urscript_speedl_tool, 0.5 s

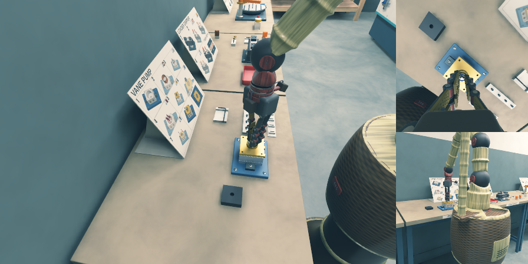R 159 515 533, 0 100 0, -53 0 85, 13. Camera 613, -3 67 74, 100 4 0

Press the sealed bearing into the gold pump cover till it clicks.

speedl(in_tool([0.005, 0.004, -0.031, -0.01, 0.00, 0.00]), a=5)
rq_move(230)
